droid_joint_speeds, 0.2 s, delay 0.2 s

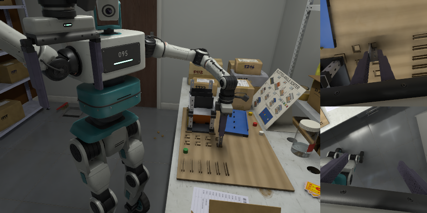R joints -11 130 35 97 -48 101 -152, 371 -348 488, 0 0 -100, 0 -100 0, 128. L joints 67 56 -80 93 77 -82 70, 475 322 100, 0 0 -100, 53 -85 0, 21. Torso joints 401. Base. Camera 833 -583 684, -58 69 -44, 77 64 1

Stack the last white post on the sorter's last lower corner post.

[0.00, 0.00, 0.00, 0.00, 0.00, 0.00, 0.00, 0.00, 0.33, 0.12, -0.05, 0.17, 0.22, -0.22, -0.27, 1.00, 0.000, 0.000, 0.000, 0.00]
